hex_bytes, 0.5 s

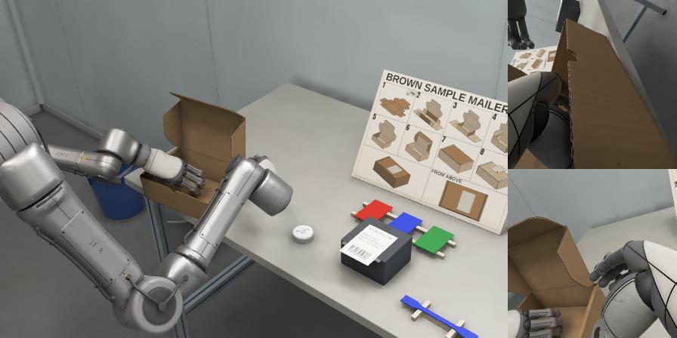R -111 893 1273, -70 50 52, 60 0 80, 85, tips 10 0 134, 24 102 135, 6 102 136, -11 103 131. L -261 1026 1425, 35 82 45, -87 10 49, 54, tips 13 -16 134, 25 -86 136, 6 -86 135, -11 -86 131. Base. Camera 1846, -4 57 82, 100 8 0

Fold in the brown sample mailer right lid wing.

979916A1782980A7EB2D48008008008008008008008008008008008008008008008008008007DC8008008007F48067F6800800800800800800800800800
